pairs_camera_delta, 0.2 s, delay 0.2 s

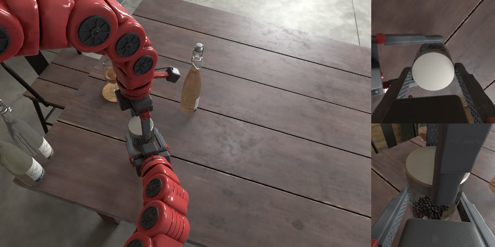R -120 34 674, -35 -47 81, 93 -25 26, 65. L -114 1 618, -9 54 84, -47 -76 44, 63. Camera 713, 9 -54 -84

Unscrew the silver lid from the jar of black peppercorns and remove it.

R: position x=+0 y=+0 z=+0 rotation rx=+0.0 ry=-0.1 rz=+0.5 grip=-10 | L: position x=-1 y=+0 z=-1 rotation rx=+0.6 ry=-3.1 rz=-4.1 grip=-10
